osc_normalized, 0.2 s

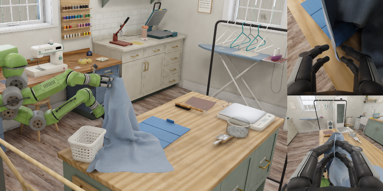R 421 589 1296, 23 94 -24, 97 -24 1, 0, tips 19 -5 148, 18 6 146, -18 4 147, -18 -5 147. L 368 639 1000, 31 54 -78, 80 -59 -9, 30, tips 19 23 147, 18 -23 146, -18 -23 146, -18 23 147. Camera 1706 -711 1924, -58 73 -36, 77 64 5

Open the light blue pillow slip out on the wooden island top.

[0.000, 0.000, 0.000, 0.000, 0.000, 0.000, 0.99, 0.000, 0.000, 0.000, 0.000, 0.000, 0.000, 0.000, 0.000, 0.000, 0.000, 0.000, 0.000, 0.000, -0.001, 0.003, 0.000, 0.000, 0.000, 0.66, 0.000, -0.019, 0.000, 0.000, 0.026, 0.000, 0.000, 0.017, 0.000, 0.000, -0.017, 0.000]
